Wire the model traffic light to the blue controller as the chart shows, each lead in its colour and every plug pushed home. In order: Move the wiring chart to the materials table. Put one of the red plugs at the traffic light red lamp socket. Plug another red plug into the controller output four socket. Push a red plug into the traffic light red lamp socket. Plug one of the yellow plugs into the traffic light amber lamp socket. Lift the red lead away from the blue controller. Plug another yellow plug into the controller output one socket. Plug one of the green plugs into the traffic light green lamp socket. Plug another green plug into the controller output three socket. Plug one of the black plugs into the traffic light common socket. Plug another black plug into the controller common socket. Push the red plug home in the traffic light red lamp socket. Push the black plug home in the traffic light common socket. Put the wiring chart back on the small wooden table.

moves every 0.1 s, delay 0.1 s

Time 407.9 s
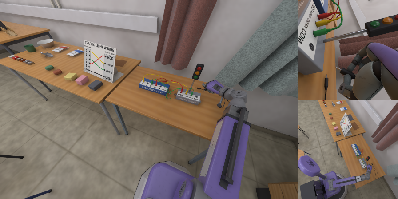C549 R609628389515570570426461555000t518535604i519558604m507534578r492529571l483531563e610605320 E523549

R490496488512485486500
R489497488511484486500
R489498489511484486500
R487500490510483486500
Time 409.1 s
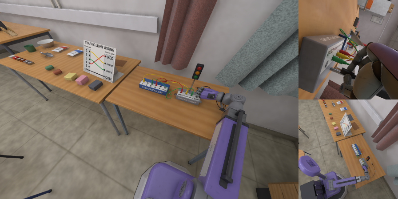C549 R592629383489537592401496490000t518536603i519559604m507534577r492530570l483531563e611610320 E523549

hold
hold
Rt500501499m500500501r500500499
R500500499501500499500
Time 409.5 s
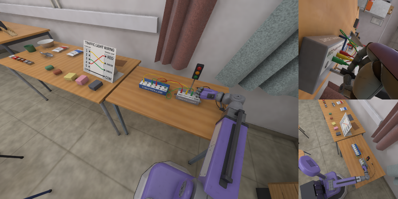C549 R592629383489537592401497489000t518535603i519558604m507534577r492530570l483531563e611610320 E523549

R501503498504500498500
R501506497506500497500
R501508498505500498500
R501507499503500499500
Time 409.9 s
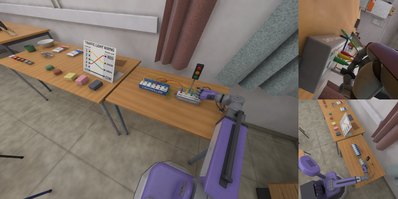C549 R592630382490534594401499489000t519535603i519558604m507534578r492530570l483531563e610612319 E523549

R501505499
hold
hold
hold
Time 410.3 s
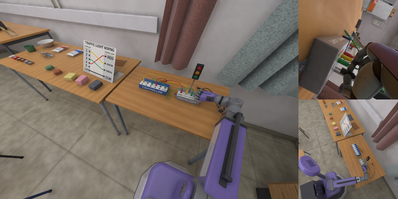C549 R593633382490531594401500489000t519535603i519558604m507534578r492530570l483531563e610614318 E523549

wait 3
R500500500
R500501500
hold
R500501499
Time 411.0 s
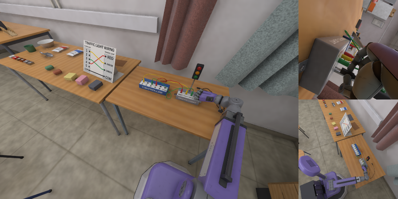C549 R593633382490531594401500489000t519535603i519558604m507534578r492530570l483531563e610614319 E523549

hold
R500501499
hold
R500501499
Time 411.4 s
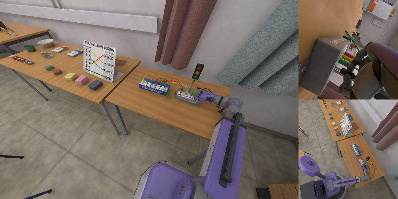C549 R593634382490531594401500489000t519535603i519558604m507534578r492530570l483531563e610615318 E523549

hold
R500501500
hold
R501501500
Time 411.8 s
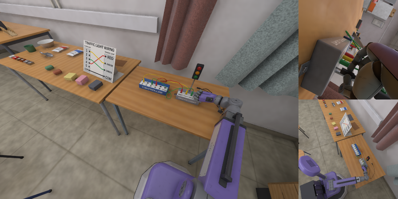C549 R592634382490531594401500489000t518535603i519558604m507534578r492530570l483531563e610615318 E523549

hold
hold
R500500499
hold
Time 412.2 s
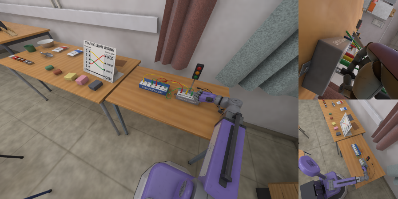C549 R593634382490531594401500489000t518535603i519558604m507534578r492530570l483531563e610616319 E523549

hold
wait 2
R500501500
R500502500
R500502500
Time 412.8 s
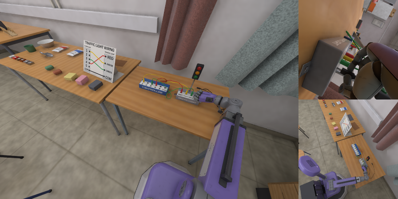C549 R593634382490531594401500489000t518535603i519558604m507534578r492530570l483531563e610616319 E523549

R500502499t500502499i501497498m500500499r499500498
R500503499i501496498m500499498r499500497l500500499
Rt500503499m500499497r500500496l501500498
R500502500t500503498i501495497m500499496l501500497
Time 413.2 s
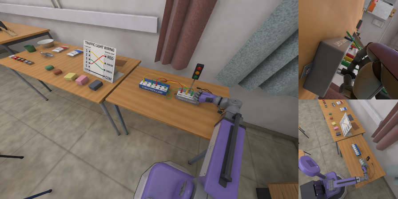C549 R593635382490531594401500489000t518536603i519558604m507534577r492530570l483531562e610617319 E523549

R500502500t501504498i501494497m500499496r500500496l501500497
R500502500m500500496r500500496
Rm500500497r500500496l500500498
hold
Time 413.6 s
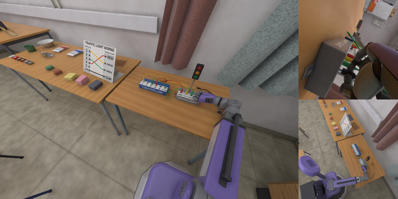C549 R593636382490531594401500489000t517536604i519558604m507532573r492529566l483531558e610617319 E523549

hold
Rt501502499i501496498
R500500500t500501500i500499500r500500501
Rt500499500i500501500
R501499500
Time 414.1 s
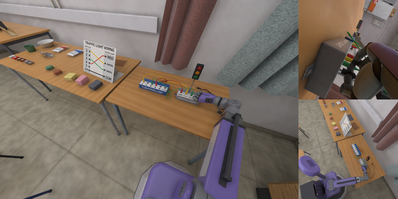C549 R593636382490532594401500489000t517536604i519559604m507533571r492529565l483531557e610617319 E523549

R500498501t500498500i500501500
R500496502i500501500
R500495503t500495501i499504500
R500495502t500493501i499507501m500501506r500500503l500499504
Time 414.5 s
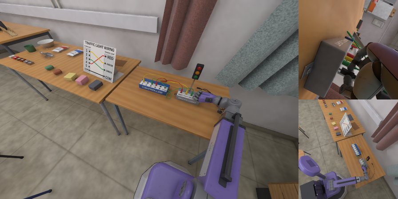C549 R592635383490531594401500489000t517534604i519560604m507533571r492529565l483531557e610617319 E523549

R500497501i499506501m500502511r499500503l500501509
Rt500498499i499503500r499501510l500501506
Rt500501499m499502509l500501504
Ri500499500m500501503r499502506l500501502
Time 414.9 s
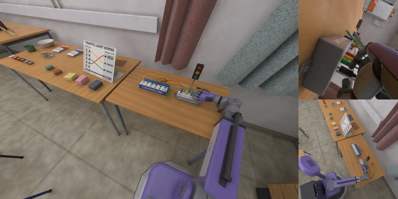C549 R592634383490531594401501489007t517528604i518567605m507534581r492530572l482531564e610616320 E523549

Rm500501503r500501504l500501506
Rt500503500i500497500m500502503r500501503l500501506
Rt500504500i500495499l500501505
Rt500504500
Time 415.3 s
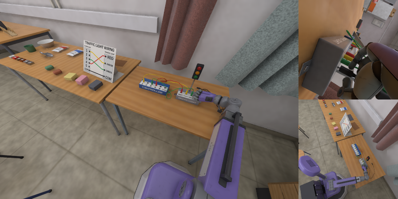C549 R592635383490531594401501489005t517530604i518565605m507536585r491531578l482532569e610616319 E523549

Rt500503500i501495499m500500501
Rt500502500i501495499
Rt500502500
Rt500501500i500499500
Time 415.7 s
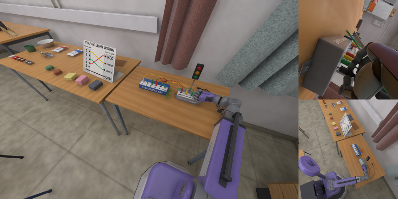C549 R592635383490531594401500489000t517534604i519560604m507536586r491531579l482532570e610616319 E523549

Rt501503497i501496497m500499499r500500498l500500499
Rt502509494i502490494m500498496r500499496l501499497
Rt502513492i503487491l501499496
Rt501511494m500498496r500499496l502499496
Rt501513494i503486492m500498496r500499496l502499496
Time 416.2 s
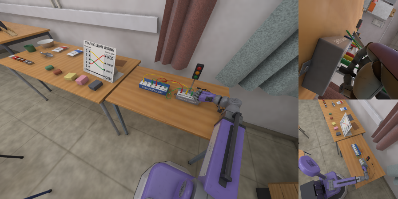C549 R592634383490531594401500489000t518536603i519558603m507535584r492531576l483531567e610616320 E523549

Rm500498496r500499496l501500496
Rt501513493m500499496r500499496l501499496
Ri503486491m500499496r500499496l501499496
Rm500499496r500499496l500500497
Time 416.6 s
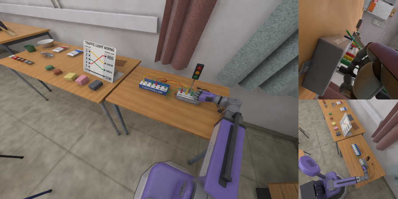C549 R592634383490531594401500489000t518536604i519558604m507533579r492530572l484531562e610616319 E523549

Rm500499496r500499496l500500498
Ri503486490m500499496r500499496l500501498
R500500500m500500496r500500496
R500501500
R500502500
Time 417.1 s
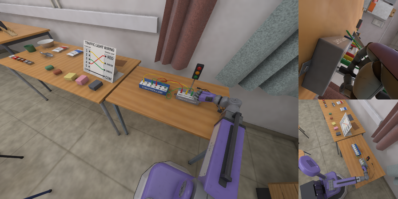C549 R592634383490531594401500489000t518536604i519558604m507531573r492528567l484531558e610616320 E523549

Rm500501498r500500497
R501503500
hold
R501503500
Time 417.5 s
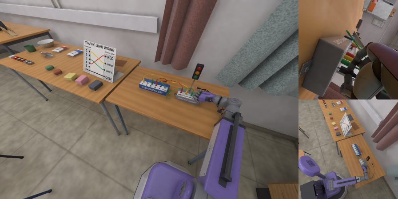C549 R592635383490531594401500489000t517537603i519558604m507532571r492528566l484531557e610616320 E523549

R500503500
R500504500
hold
R501504500
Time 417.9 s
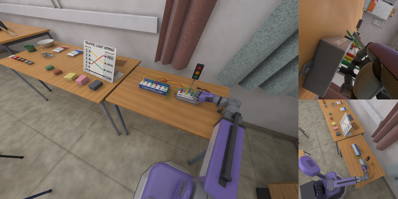C549 R592635383490531594401500489000t517537603i519558604m507533570r492528565l484531557e610616320 E523549

R501504500
hold
R501503500
R500503500
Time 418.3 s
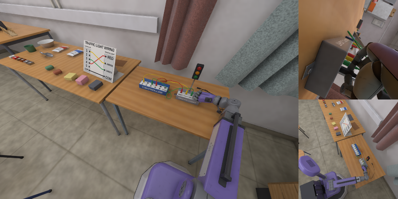C549 R592636383490532594401500489000t517537603i519558604m507533570r492528565l484531557e610617320 E523549

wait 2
R500502500
R500500500
R501498500
R501497500
R501496500
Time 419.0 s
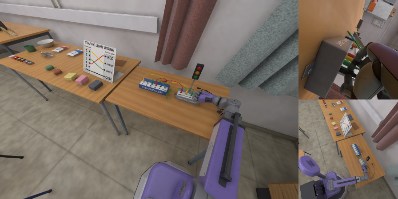C549 R592636383490532594401500489000t517537603i519558604m507533570r492528565l484531557e610617320 E523549

R500496500
R500496500
hold
hold
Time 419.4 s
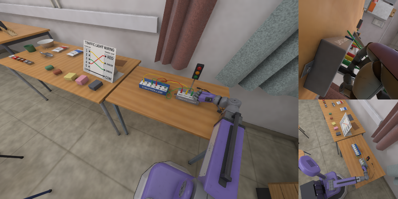C549 R592635383490531594401500489000t519536604i519558604m507533570r492528565l484531557e610616319 E523549

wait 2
Rt500507496i501492495r500500499l501500500
Rt500500501i500499500r500500499l499500500
Rt500499500i500501500r499500500l500500501
Rr499500500l500500501
Rt499499500i500500499r501500500l501500500
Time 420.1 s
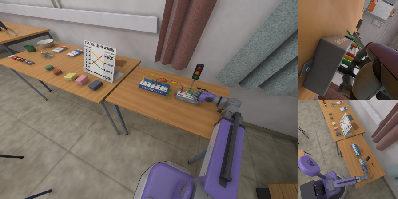C549 R592635383490531595401500489000t519535605i519559605m507533570r492528565l483531557e610616319 E523549

Rt499498500i500501500r501500500
Rt499495501i500505501m500500501l500500501
Rt498492501i499508501m500502505r499500503l500500503
Rt499494500i499506500m500501511l499500509
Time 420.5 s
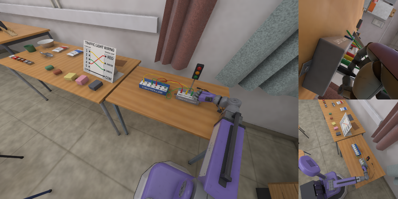C549 R592635383490531594401500489001t519532605i519563605m507533571r493528566l483531557e610616320 E523549

Rt499499499m500502511r499502508l499500506
Ri499500500m499502511r500502507l499501509
Ri500499500m500501503r500502506
R500499497501499500500m500501503r500501504l500502506
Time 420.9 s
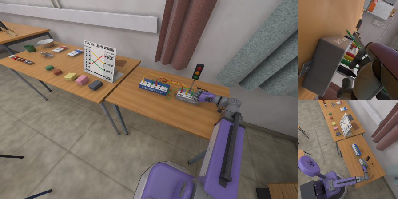C549 R592635383490531594401500489007t517529604i518567605m506535583r492530574l482531566e610616320 E523549

R501499493501498500500m500501503l500501502
R501498488500497500500l500501502
R500497484500495500500r500501501
R498494480500492500500
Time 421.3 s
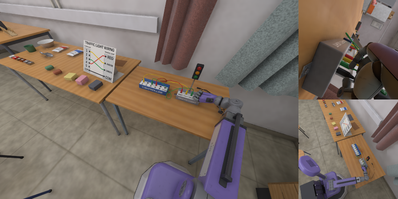C549 R592635380487531594401501486007t517529604i518567605m506536586r492531577l482532569e611616318 E523549

R495490477500489500500l500500501
R493485476500487500500
R492480476500487500500
R494482481500489500500
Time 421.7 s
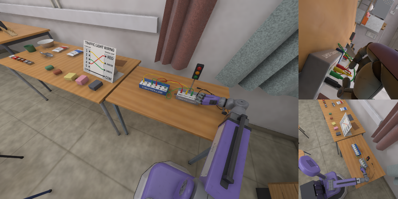C549 R590630372474531592404501473007t517529604i518567605m506536587r492532578l482532570e613613315 E523549

R497489489
hold
hold
R500499500
hold
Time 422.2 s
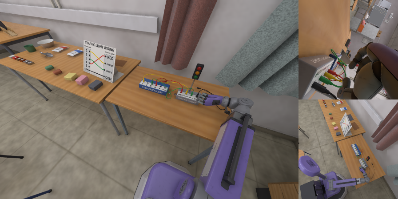C549 R588627368468531589406501466007t517529604i518567605m506536587r492532578l482532570e615610314 E523549

hold
R508497503498503501500
R517494507497507502500
R526490509495512503500
R529487510494516504500
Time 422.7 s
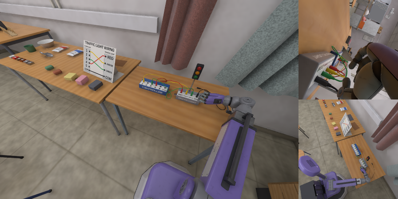C549 R593626370472533590404498471007t517529604i518567605m506536587r492532578l482532570e616609315 E523549

R528486510493518504500
R525487511494519504500
R520489509495520505500
R515491506496520505500
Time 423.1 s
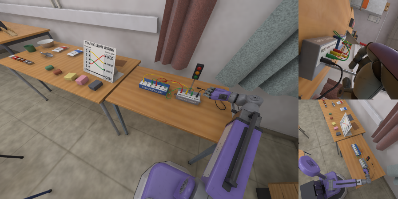C549 R604621374491540591401491494007t517529604i518567605m506536587r492532578l482532570e619604313 E523549

R511492505496520505500
R508492505496520505500
R506491506495519506500
R504491506494518507500
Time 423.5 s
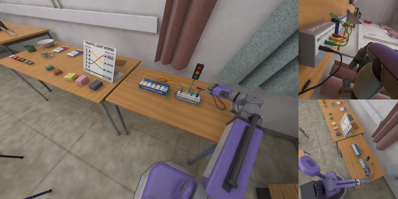C549 R609618377512546588403485521007t517529604i518567605m506536587r492532578l482532570e615601310 E523549

R504491506493517509500
R504491505493517510500
R505492506492516510500
R505492507492515511500
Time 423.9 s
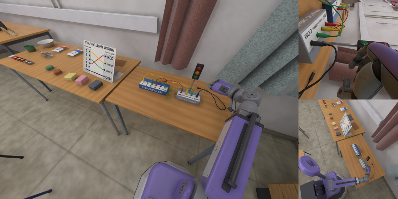C549 R611616379525557579413477544007t517529604i518567605m506536587r492532578l482532570e610597309 E523549

R506492509492515511500
R505493510492514512500
R505494510492514513500
R505494510492513513500
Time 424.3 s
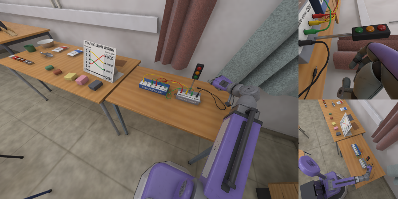C549 R613614382529569566428470563007t517529604i518567605m506536587r492532578l482532570e607592313 E523549

R504495512492513513500
R505496513492513513500
R505496514492513513500
R505496515493513514500
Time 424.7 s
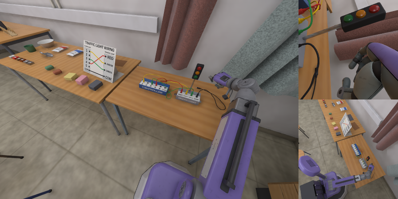C549 R615613386526581553446467577007t517529604i518567605m506536587r492532578l482532570e607587319 E523549

R505497517493513514500
R505498517493513514500
R505499518493512514500
R505499519493512514500
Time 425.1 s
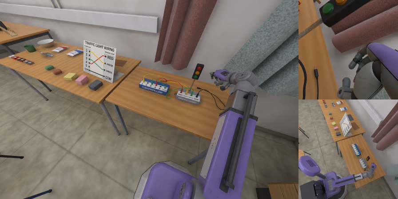C549 R617612393517590540467467588007t517529604i518567605m506536587r492532578l482532570e608583327 E523549

R505500520493513514500
R505502520493513515500
R504504521493513515500
R504505521494512515500
